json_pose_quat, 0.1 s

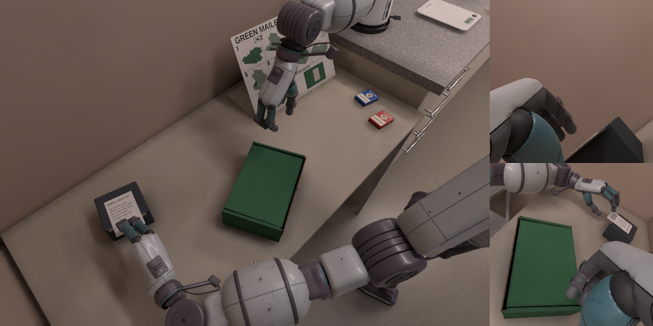R 566 250 990, -11 -19 -98, 20 96 -21, 46, tips 22 25 153, 30 91 154, 6 91 154. L 689 722 881, 84 -10 -53, -50 20 -84, 51, tips 21 -22 153, 30 -94 155, 6 -94 154. Base. Camera 284 819 1628, 34 -48 -81, -81 -59 0
{"right": {"position": [0.566, 0.250, 0.990], "rotation": [0.043, -0.106, -0.988, 0.101], "gripper": 0.046, "thumb": [0.022, 0.025, 0.153], "index": [0.030, 0.091, 0.154], "middle": [0.006, 0.091, 0.154]}, "left": {"position": [0.689, 0.722, 0.881], "rotation": [0.348, -0.534, 0.692, -0.341], "gripper": 0.051, "thumb": [0.021, -0.022, 0.153], "index": [0.030, -0.094, 0.155], "middle": [0.006, -0.094, 0.154]}, "base": [0.000, 0.000, 0.000]}

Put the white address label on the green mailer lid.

{"right": {"index": [0.030, 0.091, 0.155]}, "left": {"position": [0.696, 0.719, 0.876], "rotation": [0.348, -0.534, 0.691, -0.341], "middle": [0.006, -0.094, 0.155]}}
